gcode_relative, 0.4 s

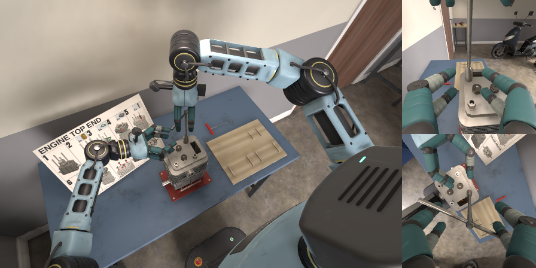R 493 13 413, 0 0 -100, 86 -51 0, 81, tips 18 -49 131, 19 48 131, -19 49 131, -19 -48 131. L 500 76 300, -10 -96 -26, -100 10 0, 40, tips 19 28 131, 19 -28 131, -19 -28 131, -19 28 131. Base. Camera 144 194 923, 44 -31 -84, -50 -86 6

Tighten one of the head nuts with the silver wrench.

T1 G91 G1 X0.4 Y0.0 Z0.1 A0.0 B-0.4 C-40.7 S80.1
T2 G91 G1 X0.0 Y0.0 Z0.0 A0.0 B0.0 C0.0 S39.5
